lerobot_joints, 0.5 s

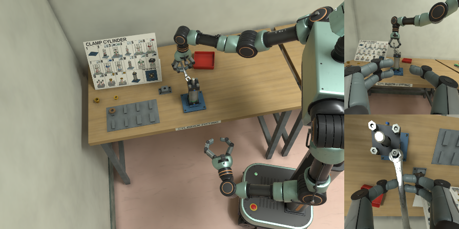R joints 50 8 42 9 -92 -35, 655 -306 1059, 2 7 -100, 88 47 5, 8, tips 0 -15 131, 12 10 130, -12 11 130. L joints -11 11 84 114 -73 -20, 422 95 1080, 37 -92 11, -93 -37 0, 29, tips 0 24 129, 12 -23 131, -12 -23 131. Torso joints 942. Base. Camera 371 761 2317, 19 -52 -84, -97 -21 -9
{"right_j1.pos": 49.9, "right_j2.pos": 8.5, "right_j3.pos": 42.4, "right_j4.pos": 9.4, "right_j5.pos": -91.6, "right_j6.pos": -34.6, "right_grip.pos": 7, "right_thumb_x.pos": 0.0, "right_thumb_y.pos": -14.7, "right_thumb_z.pos": 130.5, "right_index_x.pos": 11.5, "right_index_y.pos": 9.9, "right_index_z.pos": 130.0, "right_middle_x.pos": -11.5, "right_middle_y.pos": 11.4, "right_middle_z.pos": 130.4, "left_j1.pos": -10.9, "left_j2.pos": 11.0, "left_j3.pos": 83.8, "left_j4.pos": 113.6, "left_j5.pos": -72.5, "left_j6.pos": -20.1, "left_grip.pos": 23, "left_thumb_x.pos": 0.0, "left_thumb_y.pos": 23.5, "left_thumb_z.pos": 129.2, "left_index_x.pos": 11.5, "left_index_y.pos": -23.0, "left_index_z.pos": 130.6, "left_middle_x.pos": -11.5, "left_middle_y.pos": -22.7, "left_middle_z.pos": 130.5, "t1.pos": 942.0, "forward.pos": 0.0, "left.pos": 0.0, "turn_left.pos": 0.0}

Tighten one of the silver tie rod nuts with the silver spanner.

{"right_j1.pos": 50.8, "right_j2.pos": 8.2, "right_j3.pos": 40.8, "right_j4.pos": 9.4, "right_j5.pos": -91.1, "right_j6.pos": -37.3, "right_grip.pos": 0, "right_thumb_x.pos": 0.0, "right_thumb_y.pos": -3.9, "right_thumb_z.pos": 121.8, "right_index_x.pos": 11.5, "right_index_y.pos": 4.6, "right_index_z.pos": 127.2, "right_middle_x.pos": -11.5, "right_middle_y.pos": 4.0, "right_middle_z.pos": 126.8, "left_j1.pos": -10.9, "left_j2.pos": 11.0, "left_j3.pos": 83.9, "left_j4.pos": 113.6, "left_j5.pos": -72.4, "left_j6.pos": -20.0, "left_grip.pos": 23, "left_thumb_x.pos": 0.0, "left_thumb_y.pos": 23.6, "left_thumb_z.pos": 129.2, "left_index_x.pos": 11.5, "left_index_y.pos": -22.4, "left_index_z.pos": 130.8, "left_middle_x.pos": -11.5, "left_middle_y.pos": -22.6, "left_middle_z.pos": 130.1, "t1.pos": 942.2, "forward.pos": 0.1, "left.pos": 0.0, "turn_left.pos": 0.0}
